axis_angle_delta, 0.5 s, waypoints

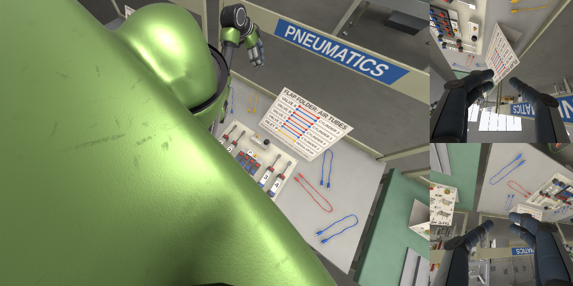R 542 -525 445, 38 49 -79, -79 62 1, 26, tips 0 -22 146, 12 21 147, -12 21 147. L 543 527 446, 38 -49 -79, 79 62 0, 26, tips 0 22 145, 12 -21 146, -12 -21 146. Base. Head 64 67. Camera 61 54 929, 17 35 -92, 90 -44 0

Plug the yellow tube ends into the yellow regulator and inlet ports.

right position: 0.0 -0.1 0.0; rotation: 0.57 -0.70 -0.43 0.1; gripper: 2.6; thumb: 0.0 0.0 0.0; index: 0.0 0.0 0.0; middle: 0.0 0.0 0.0
left position: 0.0 -0.1 0.0; rotation: 1.00 0.07 0.07 0.1; gripper: 2.6; thumb: 0.0 0.0 0.0; index: 0.0 0.0 0.0; middle: 0.0 0.0 0.0
base: -2.3 -2.0 16.0
